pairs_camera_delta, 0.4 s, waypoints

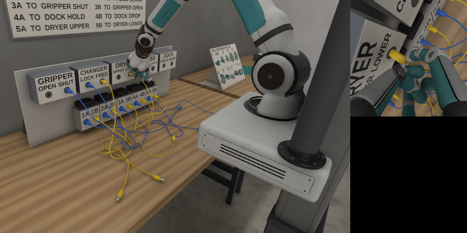R -187 -195 1165, -31 48 82, 25 87 -42, 32, tips 0 29 99, 15 -5 147, 16 22 108, -9 13 147, 15 4 119. Base. Camera 593, 9 -89 -45

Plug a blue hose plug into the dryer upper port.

position x=+62 y=+13 z=-40 rotation rx=-1.9 ry=+3.7 rz=+2.2 grip=-1 thumb thumb_x=+0 thumb_y=-1 thumb_z=+2 index index_x=+0 index_y=+0 index_z=+0 middle middle_x=+0 middle_y=+0 middle_z=+0 ring ring_x=+0 ring_y=+0 ring_z=+0 little little_x=+1 little_y=+1 little_z=-2
